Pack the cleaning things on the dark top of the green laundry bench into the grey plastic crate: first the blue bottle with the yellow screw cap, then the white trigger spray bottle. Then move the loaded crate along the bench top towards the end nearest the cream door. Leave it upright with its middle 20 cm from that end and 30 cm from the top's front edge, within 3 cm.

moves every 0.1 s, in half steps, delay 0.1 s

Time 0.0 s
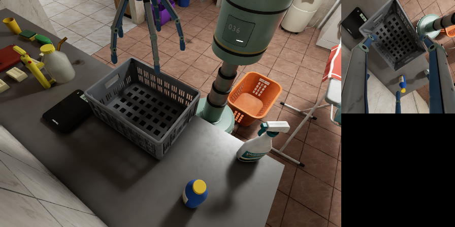C556 R484575357500600500582500443182t500400692i595469692m559581692r441581692l405469692e519493394

hold
R513508483496502502500t500502501i498501501m498498501r502498501l502501501
R532516453490502504500t500510503i487504504m492489504r508489504l513504504
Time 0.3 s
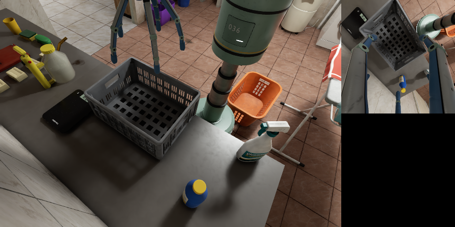C556 R484575357500600500582500443182t500400692i595469692m559581692r441581692l405469692e519493394

R551526430484504505500t500502500i498501500m499498500r501498500l502501500
R558534414482504507500t500502498i499500498m499499498r501499498l501500498
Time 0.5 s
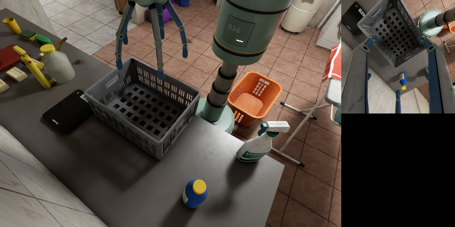C556 R488578350498600495581499442173t500406694i588472694m554574694r446574694l412472694e522491393

R558536412480506509500t500505498i497501497m498498497r502498497l503501497
R560536412478506509500t500503499i498501499m499498499r501498499l502501499
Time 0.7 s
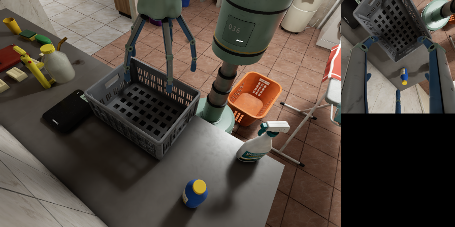C556 R494582341496599489580497441175t500406692i589471692m555576692r445576692l411471692e527490390

R560536414478504509500t500504500i496501500m497496500r503496500l504501500
R556536414478504509500t500504500i495502500m497496500r503496500l505502500
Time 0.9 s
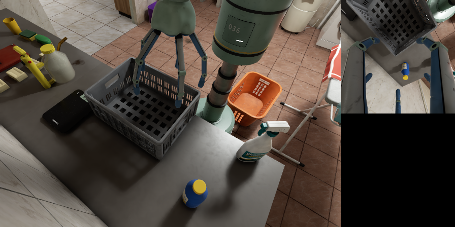C556 R500586331492598481579494439169t500409691i586472691m553573691r447573691l414472691e533491387

R558536412478506509500t500510500i490503500m494492500r506492500l510503500
R564532413478506509500t500509500i495502500m497496500r503496500l505502500
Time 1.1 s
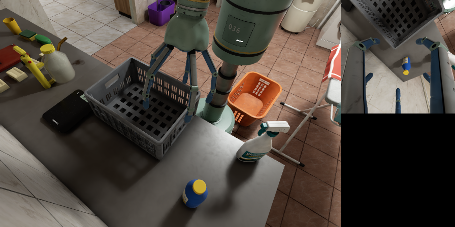C556 R506590322489596474578492438160t500413691i582473692m550569692r450569692l418473692e538492384

R566530415478506509500t500508500i495501500m497496500r503496500l505501500
R564530413478504509500t500506500i495502500m497496500r503495500l505502500
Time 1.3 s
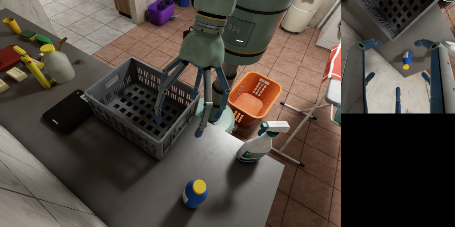C556 R513593312486594468577490437150t500420691i578475691m548566691r452566691l422475691e544495380

R560534412478504509500t500506500m497496500r503496500
R556536412478506509500t500505500i495502500m497496500r503496500l505502500
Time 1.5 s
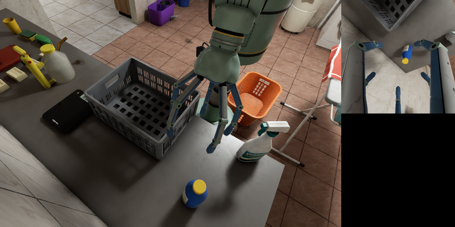C556 R519596302482590461577488437142t500424691i574476691m546563691r454563691l426476691e550498376

R552532418480504507500t500506500i495502500m497496500r503496500l505502500
R545524428482502507500t500501500i495502500m497496500r503496500l505502500
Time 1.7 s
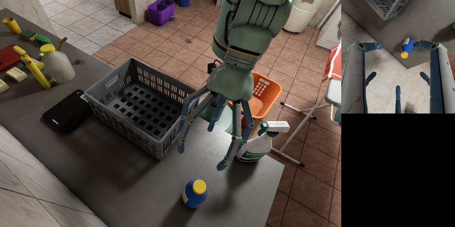C556 R525600293479587455575486436136t500428691i571477691m544561691r456561691l429477691e555504372

R530512451486502505500i495501500m497496500r503496500l505502500
R515506479t500499500l503501500
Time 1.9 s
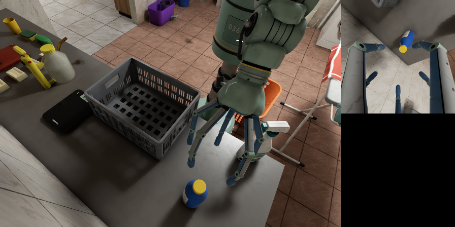C556 R529602286477584451575484436131t500429692i568478691m542558691r458558691l432478691e559509369

Rt500502500
Rt500503500i493502500m496494500r504494500l507502500
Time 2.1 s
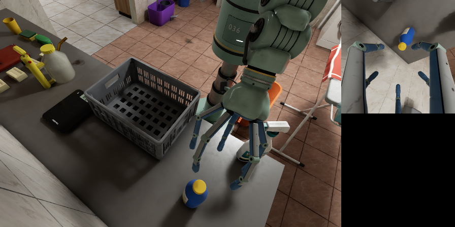C556 R530602284476583450575483436128t500429691i566479691m541557691r459556691l434478691e560511368

Rt500499500i499500500m500499500r500499500l501500500
R500508500t500501500i502500500
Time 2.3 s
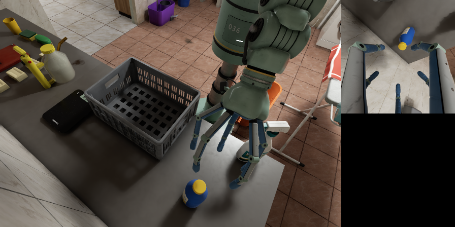C556 R530602284476583449575483436122t500431691i563480691m539554691r461554691l437480691e560511368

R500520500e500520500
R500536500t500501500e500536502
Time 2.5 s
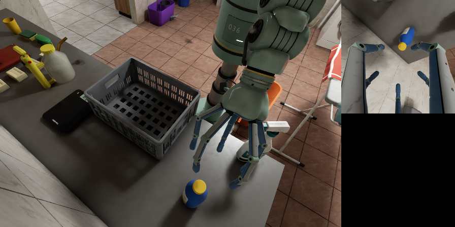C556 R530603284476583449575483436125t500430691i565479691m540555691r460555691l435479691e560511368

R500548500l499500500e500546500
R500548500e500546500
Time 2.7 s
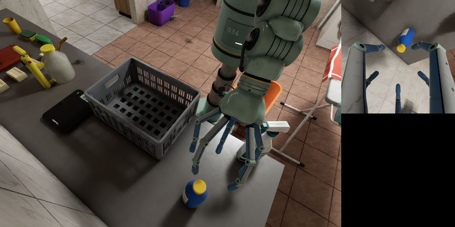C556 R530608284476583449575483436125t500431691i566479691m540556691r460555691l435479691e560515368

R500544500e500542500
R500536500e500536500
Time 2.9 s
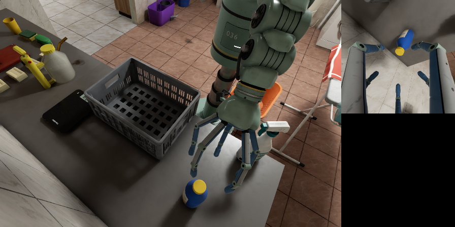C556 R530613284476583449575483436125t500431692i566479691m540556691r460555691l435479691e560520368

R498524500e502526502
Re502512502
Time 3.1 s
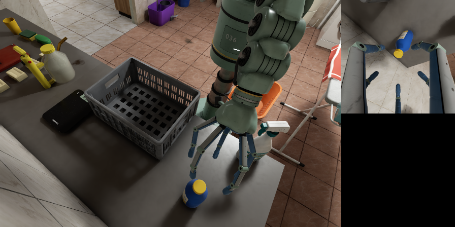C556 R530617284476583449575483436125t500431692i566479691m540556691r460555691l435479691e560524368

hold
hold
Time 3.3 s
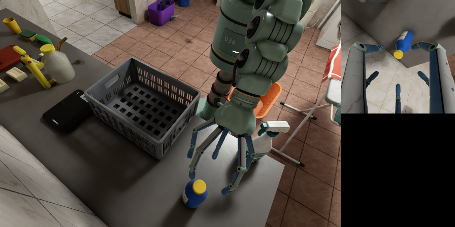C556 R530617284476583449575483437125t500431692i566479691m540556691r460555691l435479691e560526368

hold
hold
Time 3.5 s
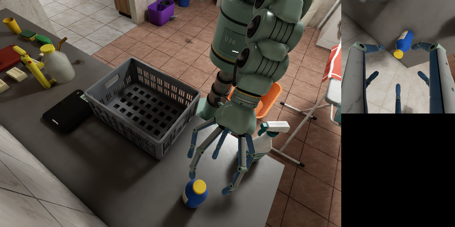C556 R530617284476583449575483436125t500431692i566479691m540556691r460555691l435479691e560525368

R494528504
R486556503t500501500i499500500
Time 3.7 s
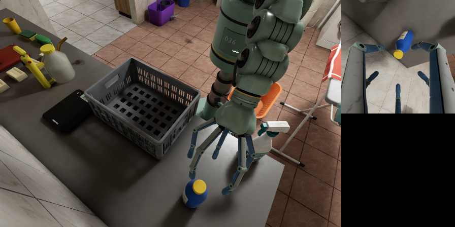C556 R530618284476583449575483436125t500431692i566479691m540556691r460556691l435479691e560526368

R484578495
R489586486m499499500r501499500l501500500
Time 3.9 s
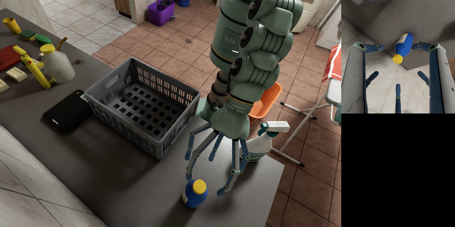C556 R528625284476583450575483436125t500431691i566479691m540556691r460556691l435479691e559530367

R491590480t500501500i499500500
R487586475t500503500i497501500m498498500r502498500l503501500
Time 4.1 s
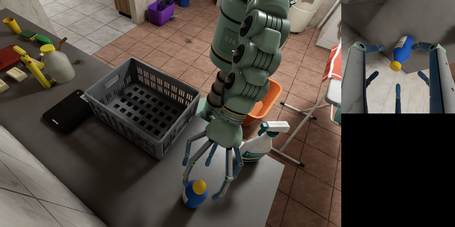C556 R527635283476583450575483436124t500431691i565479691m540555691r460555691l435479691e557538365

R489580480t500506500i492503500m495494500r505494500l508502500
R491572484t500501500i498501500m499498500r501498500l502501500
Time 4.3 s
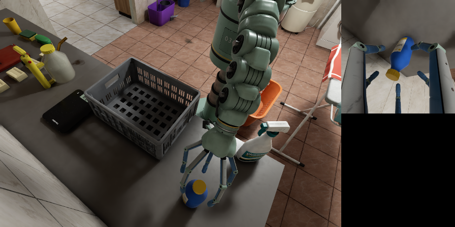C556 R525644280476584450575483436121t500433691i563479691m539554691r461554691l437479691e555549364

R493558486t500502500i498501500m499498500r501498500l502501500
R494544490t500504500i492503500m495493500r505493500l508503500
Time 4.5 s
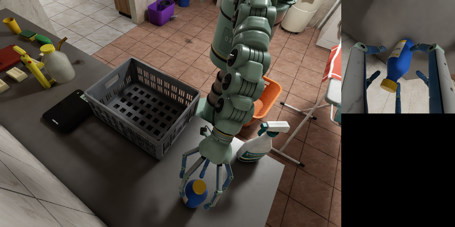C556 R525652279476584451575483436115t500435692i560480691m537551691r463551691l440480691e554558363

R498524492t500515499i477508498m486480498r514480498l523508498
R500510496t500502500i497501500m498498500r502498500l503501500
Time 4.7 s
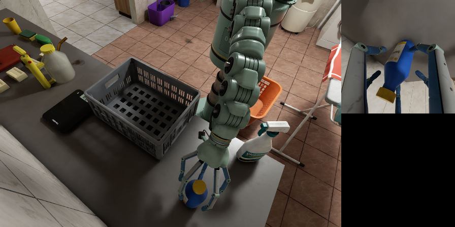C556 R524656278476583450575483436105t500439691i555482691m534547691r466547691l445482691e553565363

R498500498t500502500i500500501m500500501r500500501l500500501
Rt500505501i502499501m500500501r500500501l497499501
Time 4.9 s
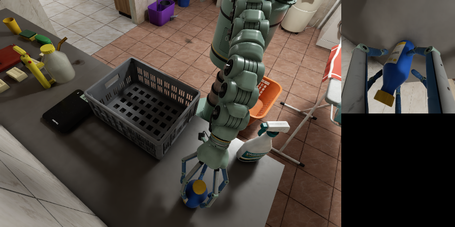C556 R524656278476583450575483436094t500443691i549484691m530542691r470541691l451484691e554567363

Rt500512500i499500500m493490500r507490500l501500500
Rt500512500i501500500m493490500r507490500l499500500
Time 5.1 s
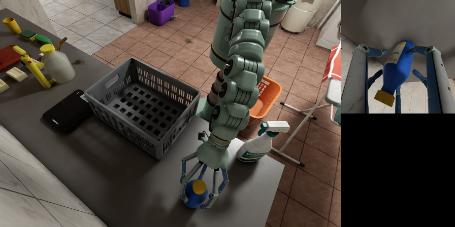C556 R524656278476583449575483436089t500448692i549484692m529540692r471540692l450484692e554566363

Rt500512500m493490500r507490500l499500500
Rt500512500m497496500r500501500
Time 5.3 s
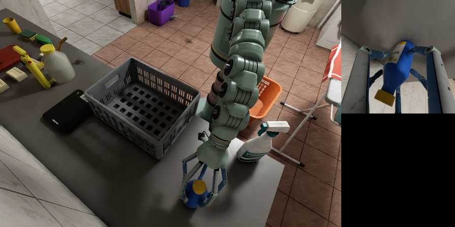C556 R524656278476583449575483436074t500456692i550484692m524533692r475535692l450484692e554566363

Rt500505500m497496500
Rt500509497i486505498m491488496r510486496l514505498
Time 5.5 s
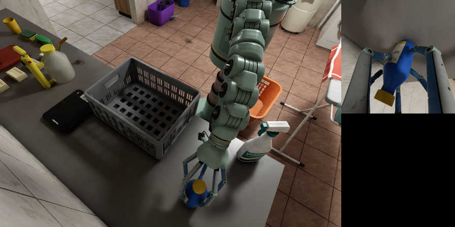C556 R524656278476583449575483436069t500460692i551484692m523532692r475535692l450484692e554566363

Rt500520494i469510494m481473490r521472491l531510494
Rt500533489i457514487m472462482r528461483l543514487
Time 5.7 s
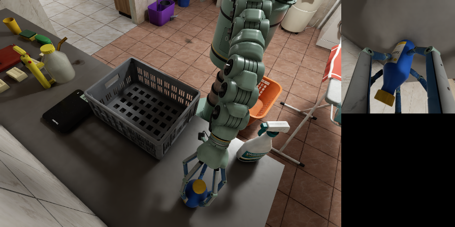C556 R524656278476583449575483436066t500460691i546485691m522530691r476533691l457486691e554566363

R498496500t500533489l536512489
R498478498t500533489i460513488r526464484l534511489
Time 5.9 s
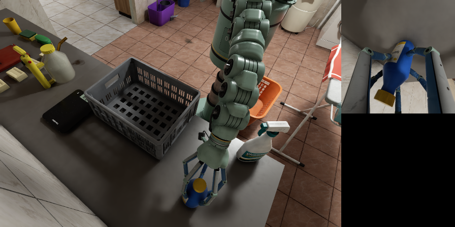C556 R524656278476583450575483436063t500461691i544486690m521529691r478531691l460487690e554566363

R500456498i463512489m474464483r525466485
R502426498t500533489i467511490r523468486l530509491
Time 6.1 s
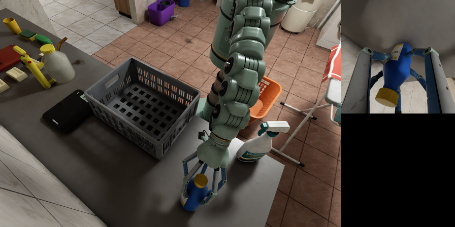C556 R524653277476583450575483436061t500460691i541487690m521528691r479529690l462488690e553565363

R502408502
R498398502
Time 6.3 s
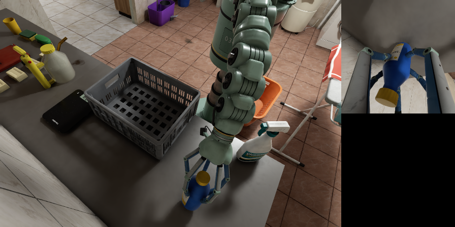C556 R525645278476583449575483437061t500460691i541487690m521528691r479529690l462488690e554558363

R494396506
R489402516
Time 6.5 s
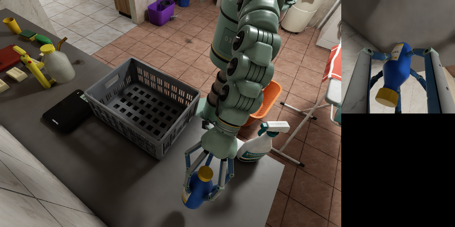C556 R524634278476583449575483436061t500460691i541487690m521528691r479529690l462488690e554548364

R477404525i467510491m475464483l530508491
R464418541i467510491m475464483l530508491
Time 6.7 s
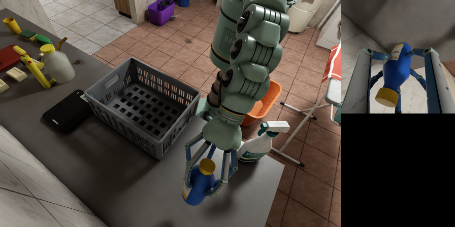C556 R523624280476582449575483437061t500460691i540487690m521528691r479529690l462488690e554539365

R458430552i467510491m476463483l530508491
R447438560i467510491m476463483l530508491
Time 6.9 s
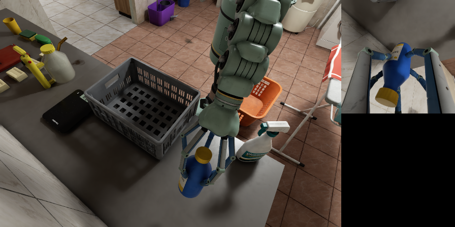C556 R519616284476582449575483437061t500460691i540487690m520528691r479529690l462488690e552530369

R443450566i467510491m476463483r524469487l531508491
R450462556i467510491m476463483l531508491
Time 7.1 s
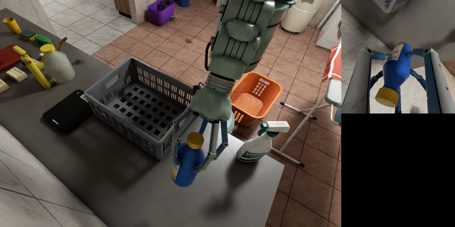C556 R513610291476582449575483436061t500460691i540487690m520528691r479529690l462488690e550523373

R464476545i467510491m476463483r523469487l531507491
R483488525i467509491m476463483r523469487l531507491
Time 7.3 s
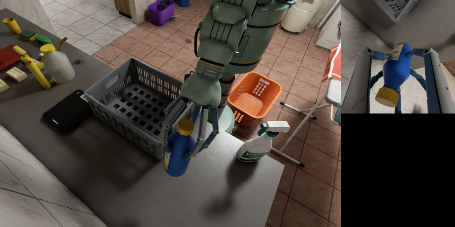C556 R508607297476582449575482437061t500460691i540487690m520528691r479529690l462488690e548517378

R494494510i467509491m477463483r523469487l531507491
Ri467509491m477463483r523469487l531507491
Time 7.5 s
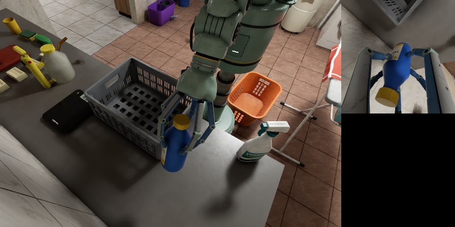C556 R506606299476583449575482437061t500460691i540487690m520528691r479529690l462488690e546515379

Ri467509491m477463483r523469487l531507491
R498498508i467509491m477462483r523469487l531507491
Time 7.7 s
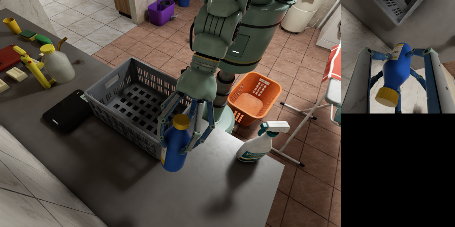C556 R506606298476583449575483436061t500460691i540487690m520528691r479529690l462488690e546515379

R479500531502500498500i467509491m477462483r523469487l531506491
R457500558504500498500i467509491m477462482r523469487l531506491
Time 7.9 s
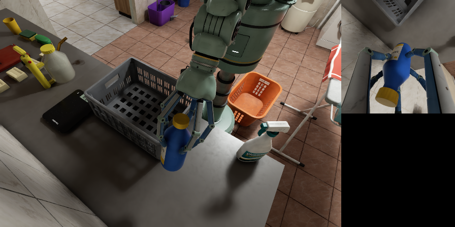C556 R506606300476583449575483437061t500460691i540487690m520528691r479529690l462488690e546515380

R443498578506500498500i467509490m477462482r523469487l531506491
R438496585508500496500i467509490m477462482r523470487l531506491
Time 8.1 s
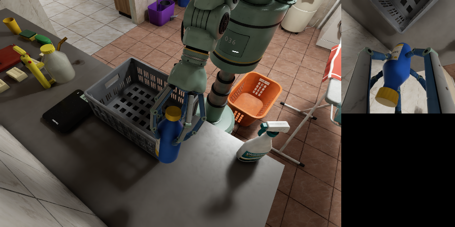C556 R500606307477584451575483436061t500460691i540487690m520528691r479529690l462488690e543513382

R436500591508500496500i467509490m478462482r523470487l531506491
R432496591508500496500i467509490m478462482r523470487l531506491
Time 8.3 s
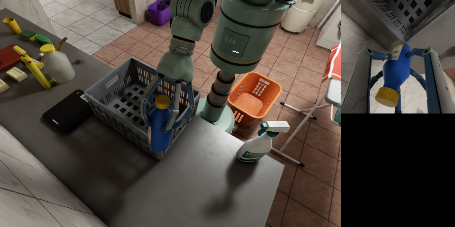C556 R493607316478586453575484436061t500460691i540487690m520528691r479529690l462488690e539511387

R432494591508502496500i467509490m478462482r523470487l531506491
R432496589508502498500i467509490m478462482r523470487l531506491
